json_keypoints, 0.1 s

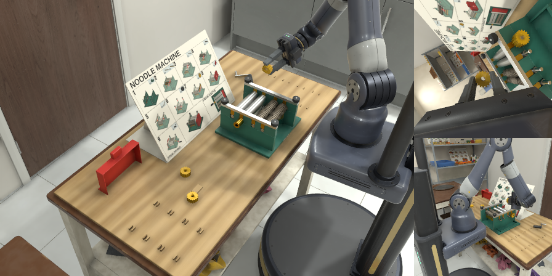R 405 -74 974, 41 84 -36, -31 -25 -92, 33. Base. Camera 5 1105 1791, 35 -64 -69, -87 -49 1
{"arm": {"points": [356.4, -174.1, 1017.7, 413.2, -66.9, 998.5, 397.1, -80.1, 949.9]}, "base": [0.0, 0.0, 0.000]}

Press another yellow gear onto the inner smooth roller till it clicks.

{"arm": {"points": [348.5, -213.2, 986.4, 400.4, -107.7, 960.1, 392.5, -110.3, 941.9]}, "base": [0.0, -0.1, 0.000]}
